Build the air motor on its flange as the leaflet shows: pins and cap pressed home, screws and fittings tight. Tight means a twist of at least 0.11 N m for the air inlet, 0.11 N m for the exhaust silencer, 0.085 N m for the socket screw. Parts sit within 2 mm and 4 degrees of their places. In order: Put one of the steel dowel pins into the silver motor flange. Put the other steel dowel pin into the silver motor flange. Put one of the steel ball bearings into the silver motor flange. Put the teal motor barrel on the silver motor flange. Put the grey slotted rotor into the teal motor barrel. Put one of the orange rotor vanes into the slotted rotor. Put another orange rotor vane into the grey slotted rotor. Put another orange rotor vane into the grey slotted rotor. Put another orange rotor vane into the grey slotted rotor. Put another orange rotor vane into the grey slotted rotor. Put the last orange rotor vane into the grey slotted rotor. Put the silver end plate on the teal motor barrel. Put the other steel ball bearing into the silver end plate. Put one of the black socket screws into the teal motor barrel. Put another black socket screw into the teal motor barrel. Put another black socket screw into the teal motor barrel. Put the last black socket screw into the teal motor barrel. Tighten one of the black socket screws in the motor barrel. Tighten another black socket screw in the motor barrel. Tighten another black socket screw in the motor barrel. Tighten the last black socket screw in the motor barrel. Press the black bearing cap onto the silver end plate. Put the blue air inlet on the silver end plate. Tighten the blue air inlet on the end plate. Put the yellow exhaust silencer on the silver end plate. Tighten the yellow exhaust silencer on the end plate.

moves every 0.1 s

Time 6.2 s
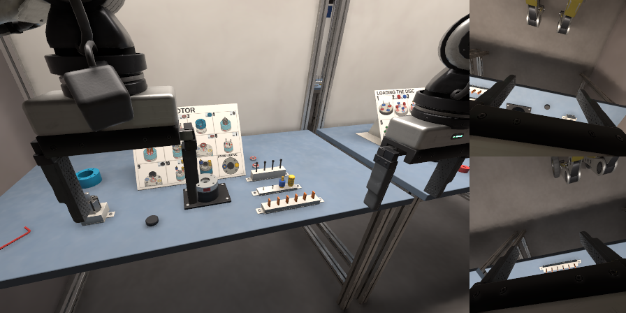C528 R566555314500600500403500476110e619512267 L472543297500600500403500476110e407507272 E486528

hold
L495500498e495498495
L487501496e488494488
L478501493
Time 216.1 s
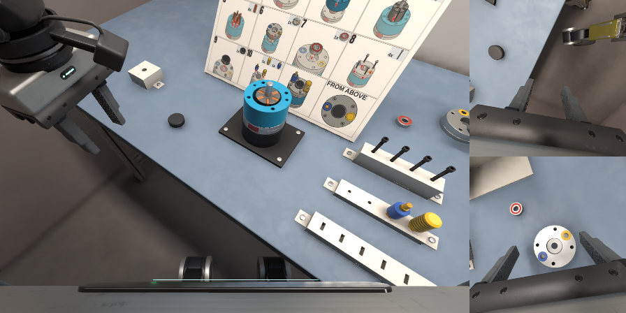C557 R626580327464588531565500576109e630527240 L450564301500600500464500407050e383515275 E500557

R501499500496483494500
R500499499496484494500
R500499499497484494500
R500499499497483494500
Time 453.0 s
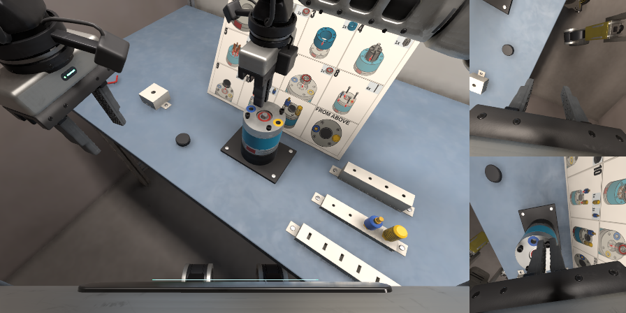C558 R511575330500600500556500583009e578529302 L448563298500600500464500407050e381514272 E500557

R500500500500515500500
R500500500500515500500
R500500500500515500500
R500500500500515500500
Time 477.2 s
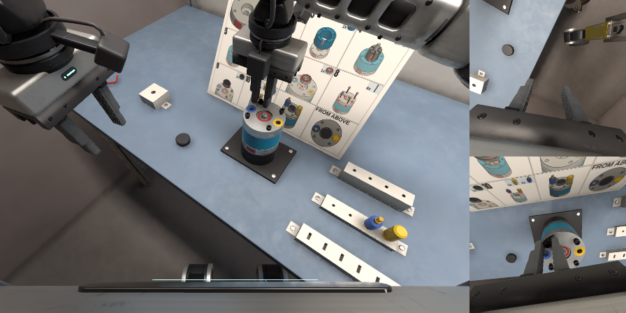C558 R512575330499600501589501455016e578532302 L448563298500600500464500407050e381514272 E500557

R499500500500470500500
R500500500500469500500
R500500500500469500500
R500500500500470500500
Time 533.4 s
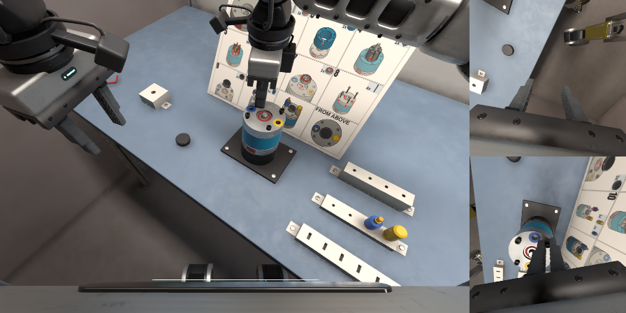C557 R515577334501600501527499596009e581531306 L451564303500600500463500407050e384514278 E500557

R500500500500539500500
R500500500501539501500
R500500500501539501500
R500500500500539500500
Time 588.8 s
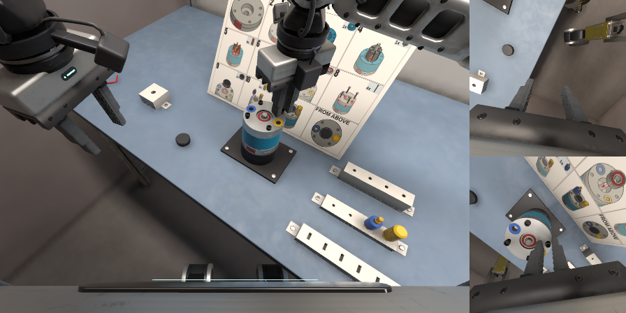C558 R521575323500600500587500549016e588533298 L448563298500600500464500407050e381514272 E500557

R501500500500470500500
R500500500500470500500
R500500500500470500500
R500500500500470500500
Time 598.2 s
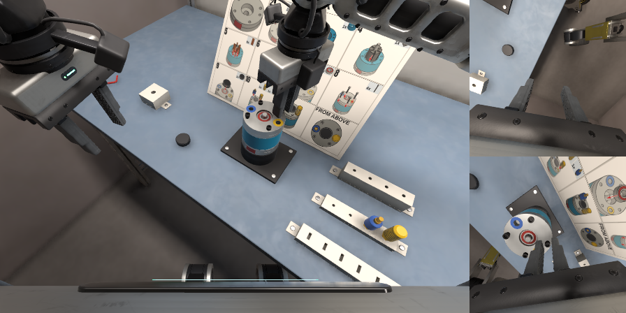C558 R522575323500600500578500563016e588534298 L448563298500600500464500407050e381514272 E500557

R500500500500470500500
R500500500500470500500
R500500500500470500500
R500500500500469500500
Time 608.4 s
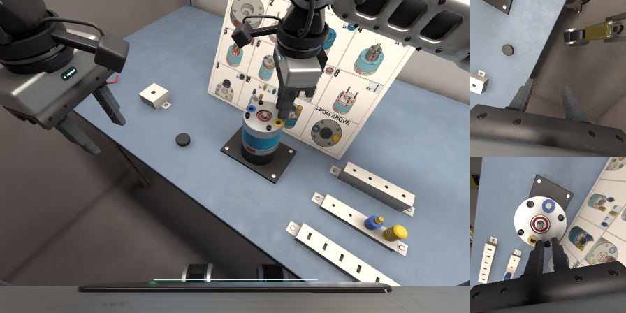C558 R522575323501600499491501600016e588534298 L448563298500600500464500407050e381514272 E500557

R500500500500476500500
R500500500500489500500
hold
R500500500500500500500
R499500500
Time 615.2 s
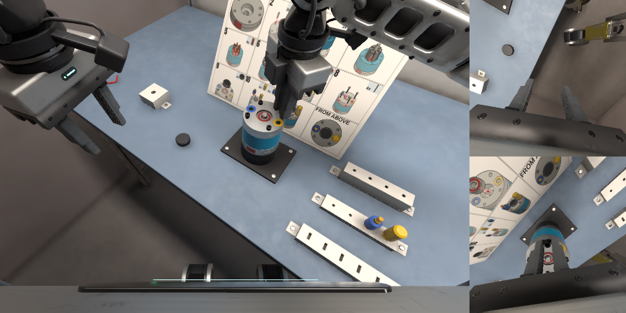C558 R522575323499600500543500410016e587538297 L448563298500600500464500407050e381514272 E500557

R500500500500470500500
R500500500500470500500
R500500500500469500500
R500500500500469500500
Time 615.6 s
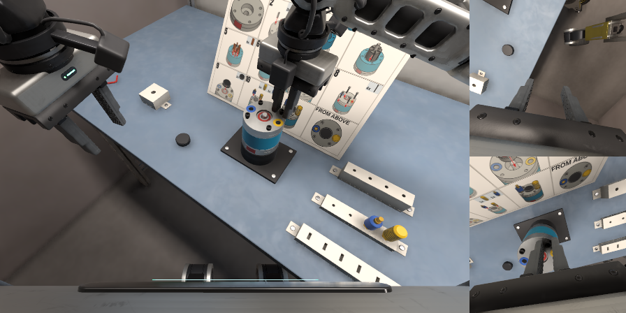C558 R521575323499600500579500439016e587537297 L448563298500600500464500407050e381514272 E500557

R500500500500470500500
R500500500500470500500
R500500500500470500500
R500500500500470500500
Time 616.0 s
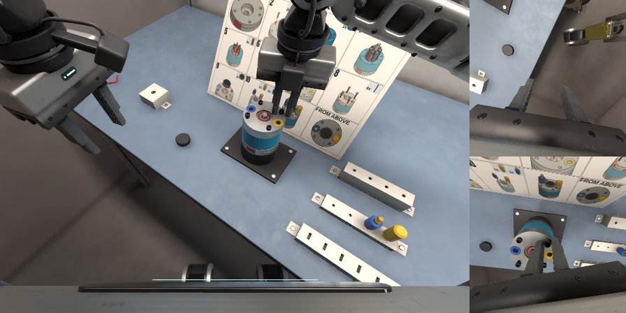C558 R521575322500600499598500481016e587537298 L448563298500600500464500407050e381514272 E500557

R500500500500469500500
R500500500500469500500
R500500500500470500500
R500500500500470500500
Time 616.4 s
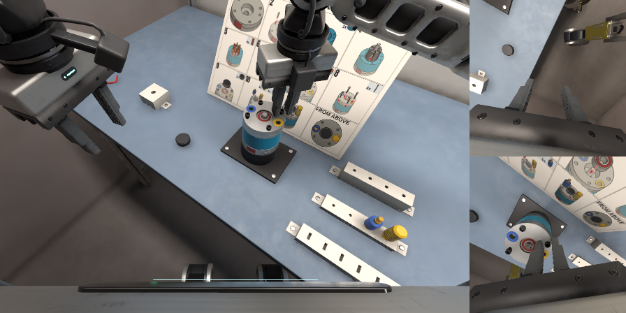C558 R521575323500600499596500527016e587536298 L448563298500600500464500407050e381514272 E500557

R500500500500470500500
R500500500500469500500
R500500500500469500500
R500500500500470500500
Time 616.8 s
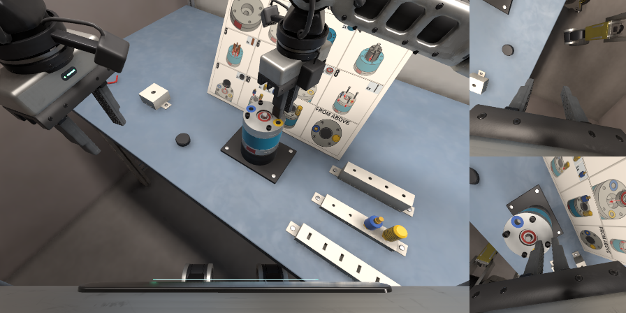C558 R521575323500600500574500567016e587535298 L448563298500600500464500407050e381514272 E500557

R500500500500470500500
R500500500500470500500
R500500500500469500500
R500500500500469500500
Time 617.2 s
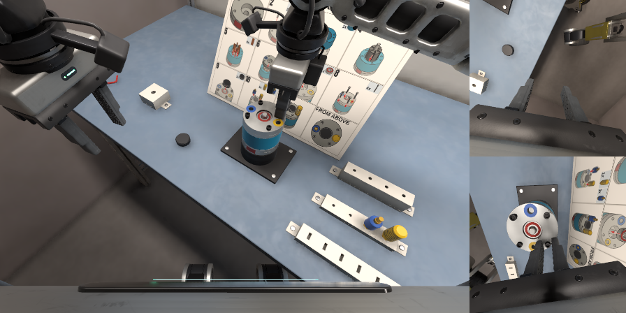C558 R521575323501600500536500593016e587535298 L448563298500600500464500407050e381514272 E500557

R500500500500470500500
R500500500500470500500
R500500500499470500500
R500500500499470500500
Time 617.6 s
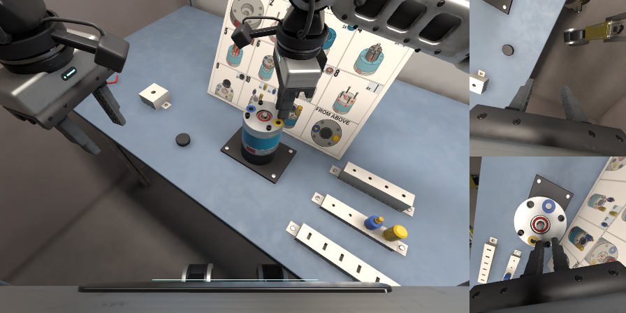C558 R521575323501600499491501600016e587534298 L448563298500600500464500407050e381514272 E500557

R500500500500476500500
hold
R500500500500498500500
R500500500500500500500
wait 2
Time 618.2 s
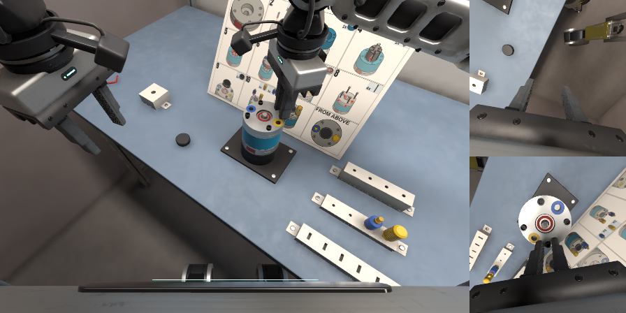C558 R521575322501600500475501597016e587534298 L448563298500600500464500407050e381514272 E500557

hold
hold
R500500501500500500496
hold
R500500500500500500497
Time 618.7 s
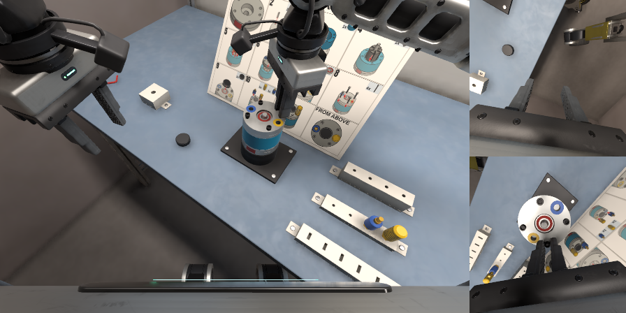C558 R521575323501600500475501597009e587534298 L448563298500600500464500407050e381514272 E500557

hold
R500500500500500500497
hold
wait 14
R500500500500509500500
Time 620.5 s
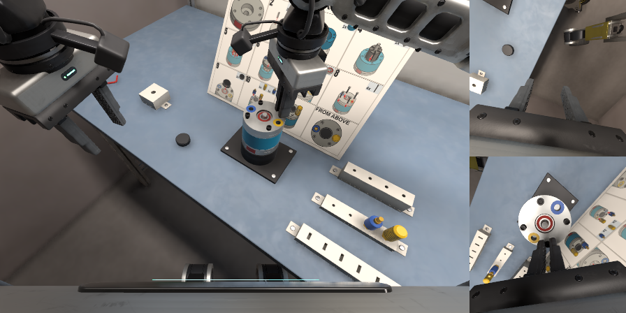C558 R521575323501600500475501597009e587534298 L448563298500600500464500407050e381514272 E500557

R500500500500525500500
R500500500500536500500
R500500500500539500500
R500500500500539500500
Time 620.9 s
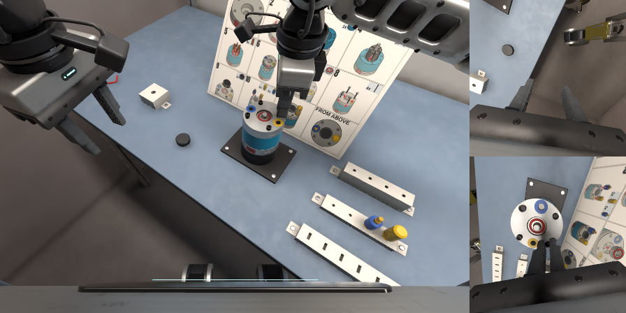C558 R521575323501600499522501598009e587534298 L448563298500600500464500407050e381514272 E500557

R500500500500539500500
R500500500500539500500
R500500500500539500500
R500500500500539500500
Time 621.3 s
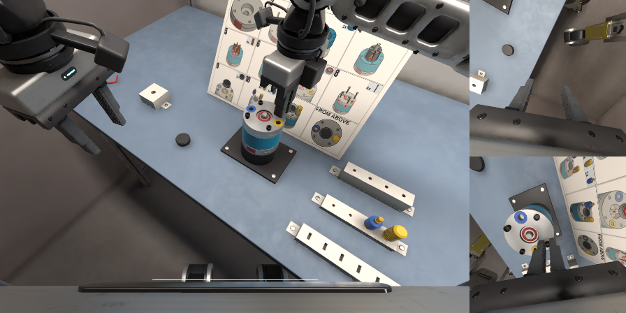C558 R521575323500600499573501569009e587535298 L448563298500600500464500407050e381514272 E500557

R500500500500539500500
R500500500500539500500
R500500500500540500500
R500500500500540500500
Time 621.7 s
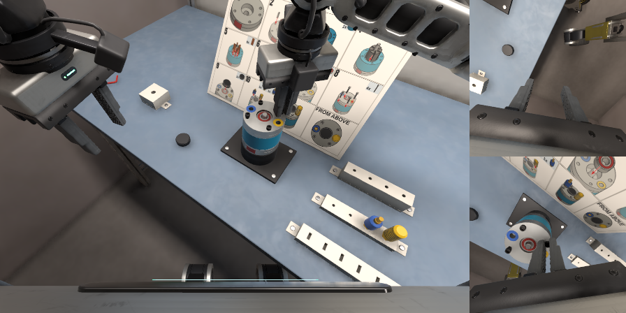C558 R522575323499600499599501516009e587536298 L448563298500600500464500407050e381514272 E500557

R500500500500539499500
R500500500500539499500
R500500500500539500500
R500500500500539500500
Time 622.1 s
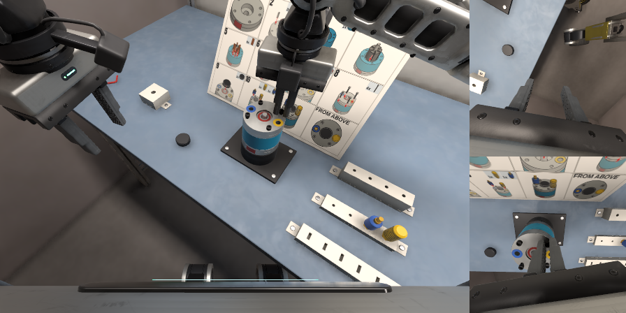C558 R521575322500600499591500458009e587537297 L448563298500600500464500407050e381514272 E500557

R500500500500539500500
R500500500500539500500
R500500500500540500500
R500500500500540500500
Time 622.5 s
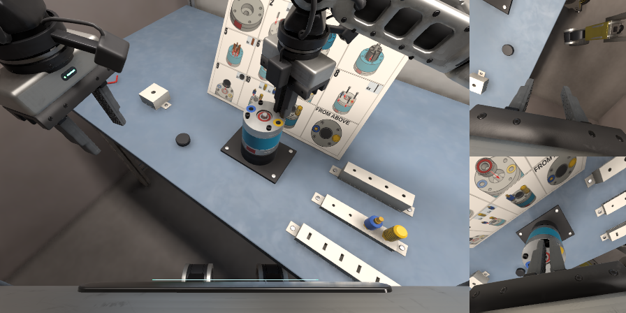C558 R521575322499600500551500414009e587539297 L448563298500600500464500407050e381514272 E500557

R500500500500530500500
R500500500500514500500
hold
hold
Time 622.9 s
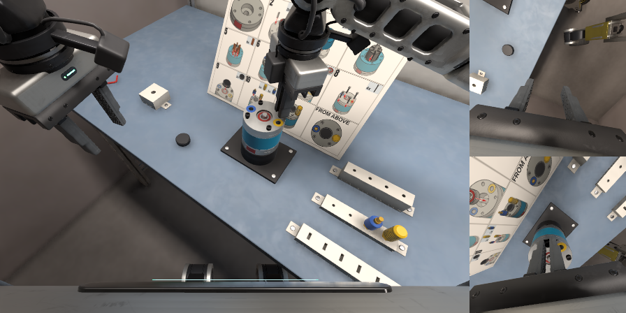C558 R521575322499600500525500403009e587539297 L448563298500600500464500407050e381514272 E500557

R500500500500500500507
hold
hold
hold
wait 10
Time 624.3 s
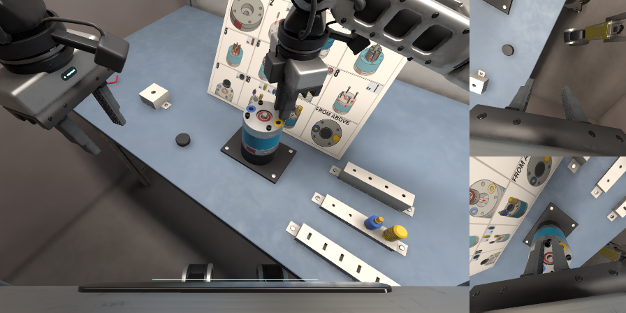C558 R521575322499600500525500403016e587539297 L448563298500600500464500407050e381514272 E500557

R500500500500493500500
R500500500500481500500
R500500500500472500500
R500500500500470500500
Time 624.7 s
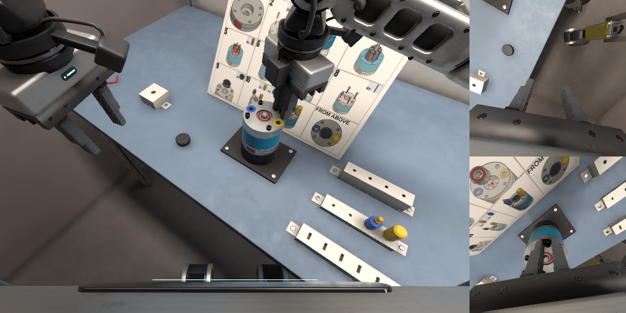C558 R521575323499600500553500415016e587539297 L448563298500600500464500407050e381514272 E500557

R500500500500470500500
R500500500500469500500
R500500500500469500500
R500500500500470500500
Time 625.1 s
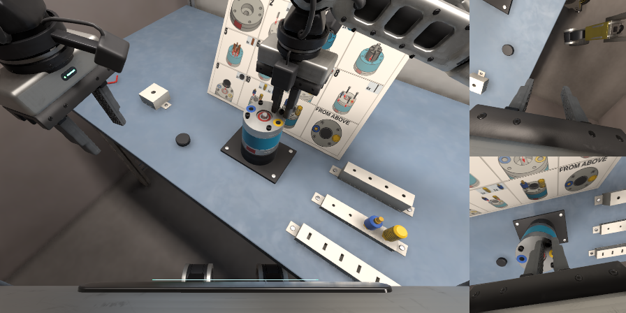C558 R521575323499600499586500448016e587538297 L448563298500600500464500407050e381514272 E500557

R501500500500470500500
R501500500500470500500
R500500500500470500500
R499500500500469500500
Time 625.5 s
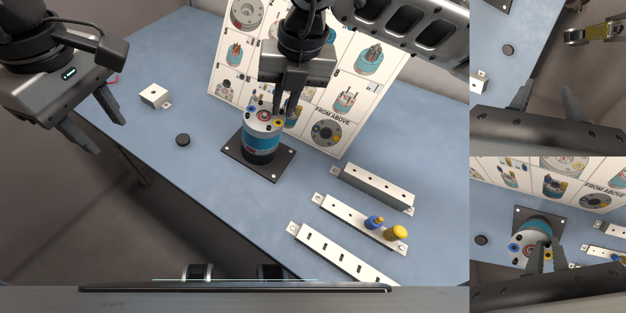C557 R525576327500600499600500491016e590538301 L451564303500600500463500407050e384514278 E500557

R499500500500469500500
R500500500500470500500
R500500500500470500500
R500500500500469500500
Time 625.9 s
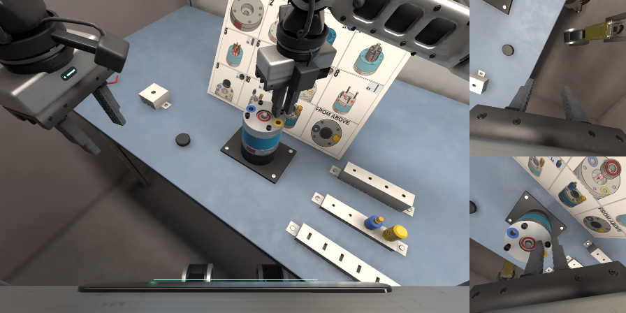C558 R521576323500600499593500538016e587536298 L448563298500600500464500407050e381514272 E500557

R500500500500469500500
R500500500500470500500
R501500500500470500500
R501500500500470500500
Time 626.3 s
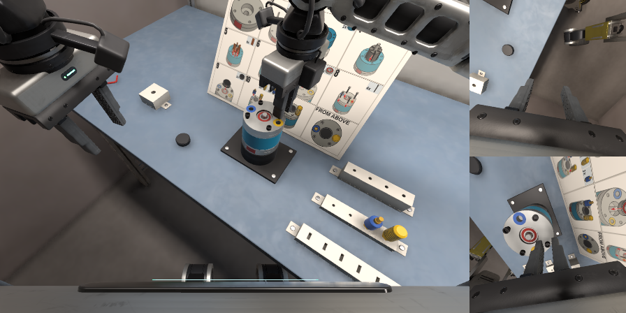C558 R522576323501600499566500575016e587535298 L448563298500600500464500407050e381514272 E500557

R500500500500470500500
R500500500500469500500
R500500500500469500500
R500500500500470500500
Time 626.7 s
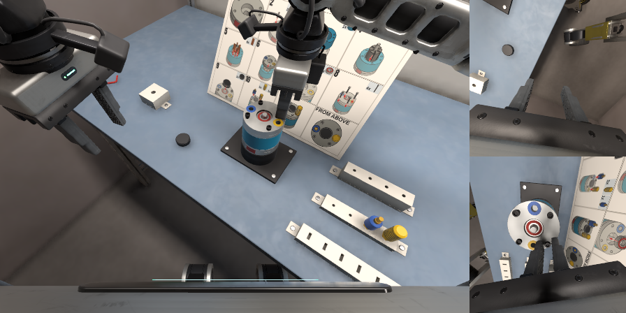C558 R522576323501600500525500597016e587535298 L448563298500600500464500407050e381514272 E500557

R500500500500470500500
R500500500499470500500
R500500500499470500500
R500500500500476500500
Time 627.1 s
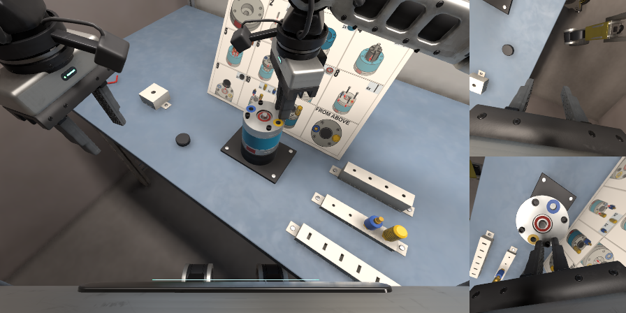C558 R521576323501600500480501598016e587534298 L448563298500600500464500407050e381514272 E500557

hold
R500500500500498500500
R500500500500500500500
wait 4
R500500500500500500496
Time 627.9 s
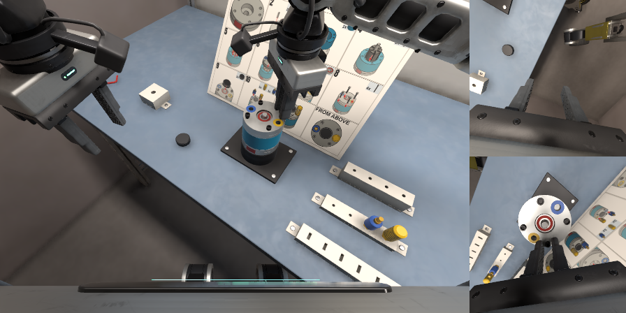C558 R522575322501600500475500597016e587534298 L448563298500600500464500407050e381514272 E500557

hold
R500500500500500500496
R500500500500500500497
hold
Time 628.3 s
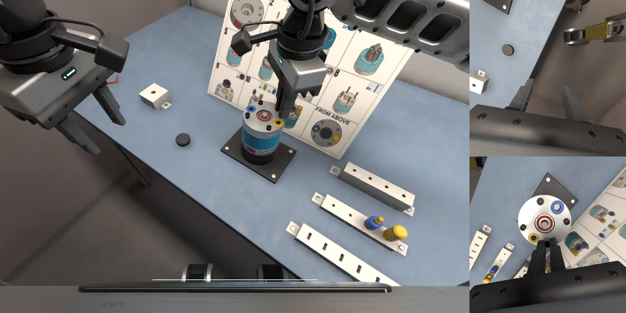C558 R522575323501600500475500597009e587534298 L448563298500600500464500407050e381514272 E500557

R500500500500500500497
hold
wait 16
R500500500500509500500
R500500500500525500500
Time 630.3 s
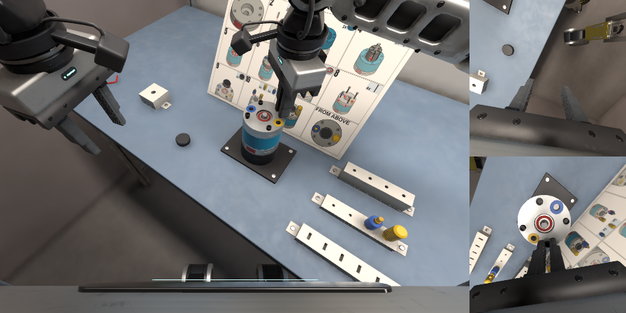C558 R522575323501600500480500598009e587534298 L448563298500600500464500407050e381514272 E500557

R500500500500535500500
R500500500500539500500
R500500500500539500500
R500500500500539500500
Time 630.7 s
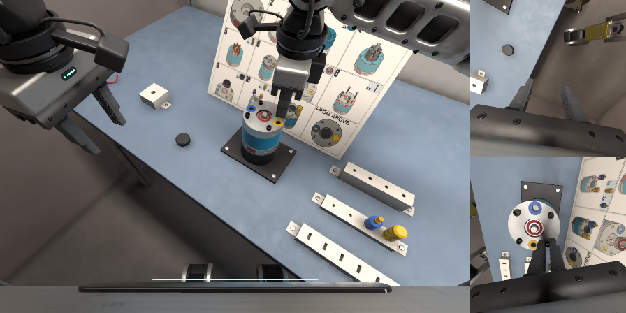C558 R522575323501600499536500593009e587535298 L448563298500600500464500407050e381514272 E500557

R500500500500540500500
R500500500500540500500
R500500500500539500500
R500500500500539500500
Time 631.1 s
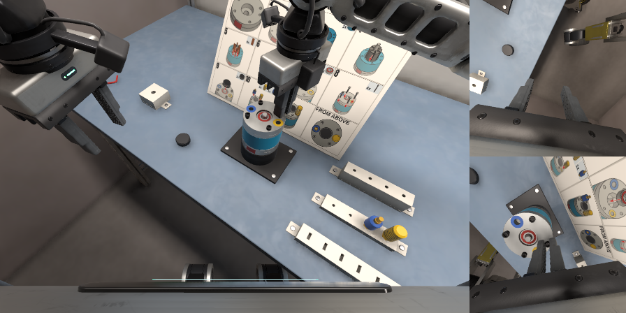C558 R522576322500600499582500557009e587536298 L448563298500600500464500407050e381514272 E500557

R500500500500539500500
R500500500500539500500
R500500500500539500500
R500500500500539500500
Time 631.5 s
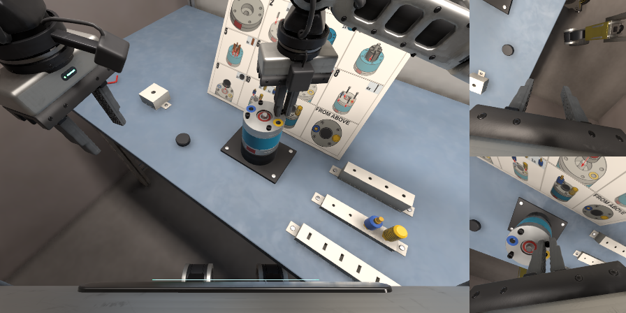C558 R522576322500600499600500501009e587537297 L448563298500600500464500407050e381514272 E500557

R500500500500539500500
R500500500500540500500
R500500500500540500500
R500500500500539500500
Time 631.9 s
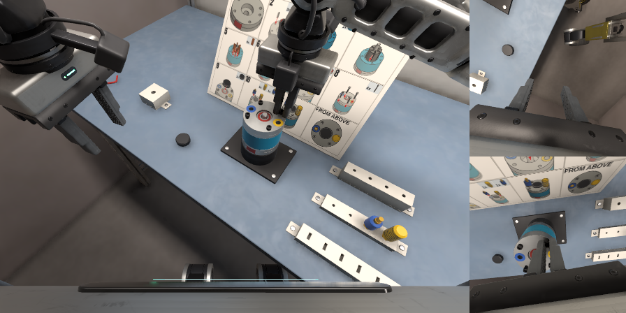C558 R521576322499600499583500444009e587538297 L448563298500600500464500407050e381514272 E500557

R500500500500539499500
R500500500500539499500
R500500500500539500500
R500500500500530500500
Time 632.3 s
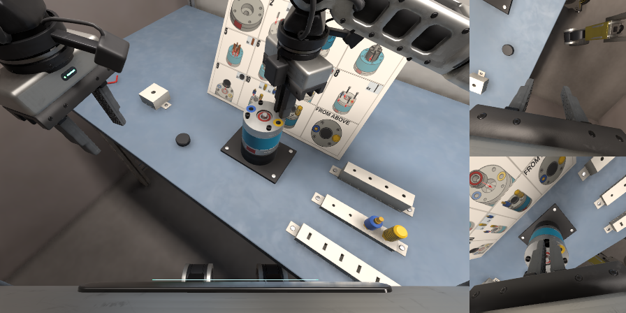C558 R521576322499600500537500407009e587539297 L448563298500600500464500407050e381514272 E500557

R500500500500515500500
hold
hold
R500500500500500500507
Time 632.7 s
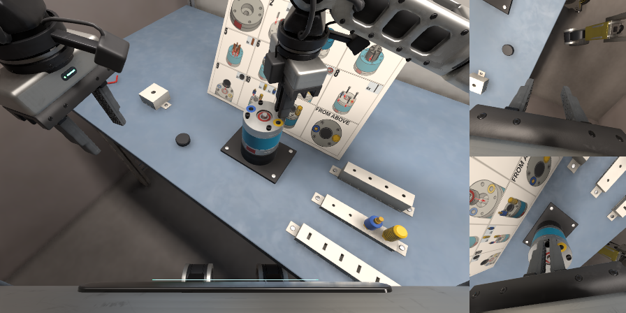C558 R521576322499600500525500403009e587540297 L448563298500600500464500407050e381514272 E500557

hold
hold
hold
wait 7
R500500500500493500500
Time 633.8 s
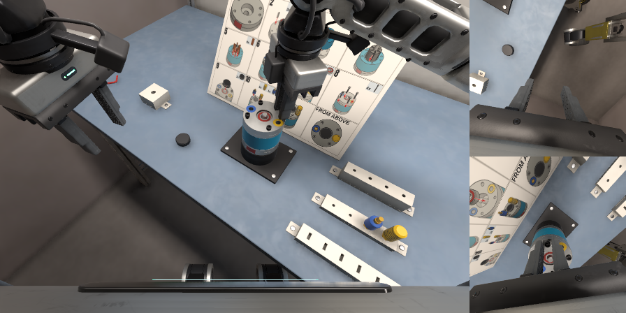C558 R521576322499600500525500403016e587540297 L448563298500600500464500407050e381514272 E500557

R500500500500481500500
R500500500500472500500
R500500500500470500500
R500500500500470500500
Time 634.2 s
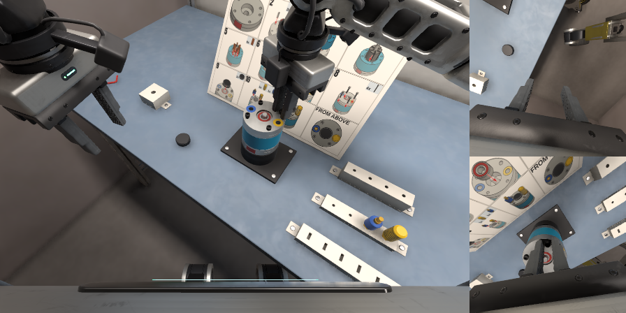C558 R521576322500600500558500418016e587539297 L448563298500600500464500407050e381514272 E500557

R501500500500469500500
R501500500500469500500
R500500500500470500500
R499500500500470500500
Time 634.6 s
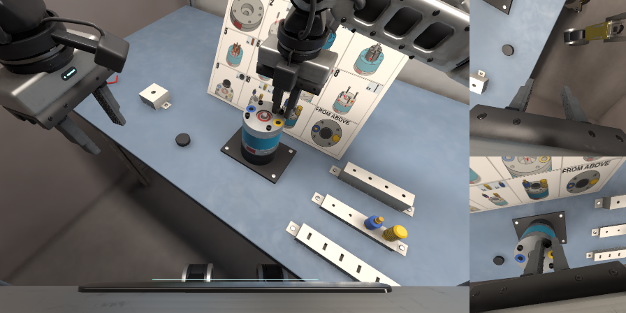C557 R525576327500600500587500452016e590538301 L451564303500600500463500407050e384514278 E500557

R499500500500469500500
R500500500500469500500
R501500500500470500500
R501500500500470500500
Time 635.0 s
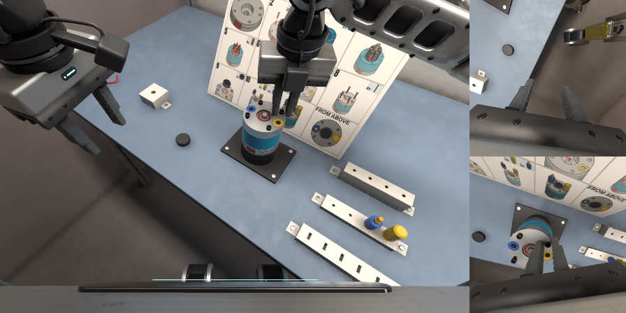C558 R522576323500600499600500498016e587537298 L448563298500600500464500407050e381514272 E500557

R500500500500470500500
R499500500500470500500
R499500500500469500500
R500500500500469500500
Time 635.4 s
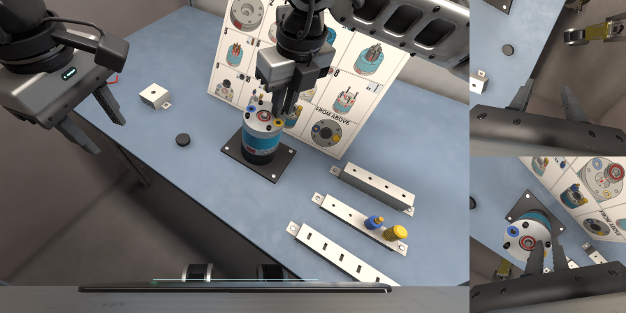C558 R521576323501600499590500543016e587536298 L448563298500600500464500407050e381514272 E500557

R501500500500470500500
R501500500500470500500
R500500500500470500500
R499500500500470500500
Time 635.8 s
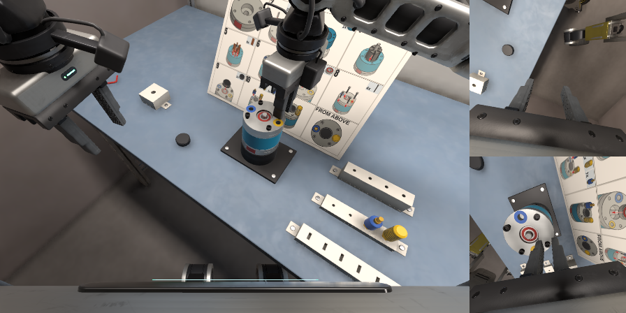C558 R522576323501600500562500579016e587535298 L448563298500600500464500407050e381514272 E500557

R500500500500469500500
R500500500500469500500
R500500500500470500500
R500500500499470500500
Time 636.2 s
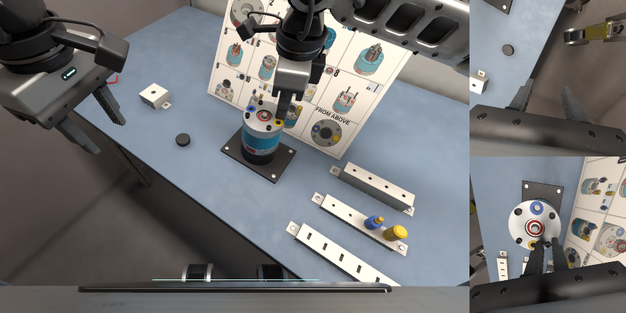C557 R525576327501600500521500598016e591535301 L451564303500600500463500407050e384514278 E500557

R501499500499470500500
R500500501500469500500
R500500500500476500500
R500500500500489500500
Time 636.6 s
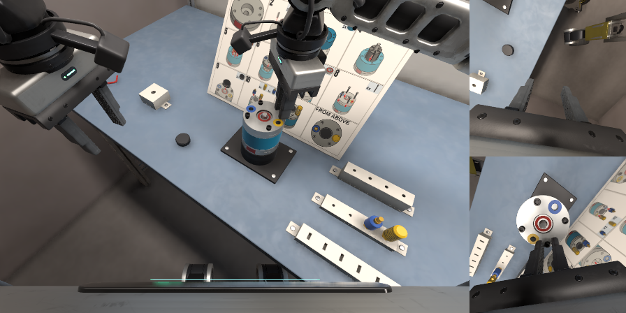C557 R525576327501600500479500598016e591535301 L451564303500600500463500407050e384514278 E500557

hold
hold
hold
R500500499
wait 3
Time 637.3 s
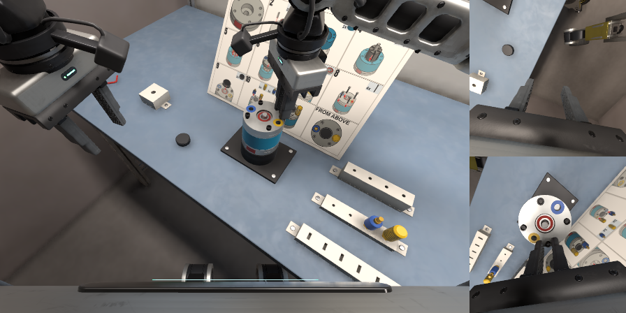C558 R522576322501600500476500597016e588534298 L448563298500600500464500407050e381514272 E500557

R500500500500500500496
hold
R500500500500500500497
hold
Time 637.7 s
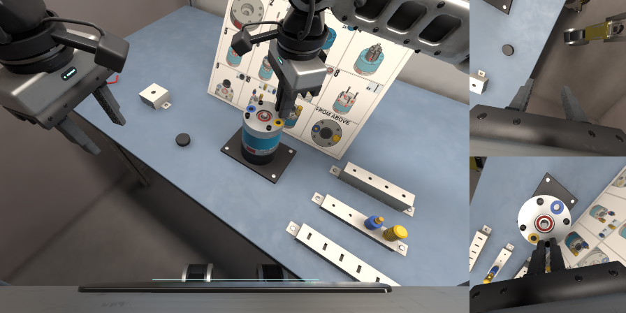C558 R522576323501600500476500597009e588534298 L448563298500600500464500407050e381514272 E500557

R500500500500500500497
hold
hold
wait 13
R500500500500509500500
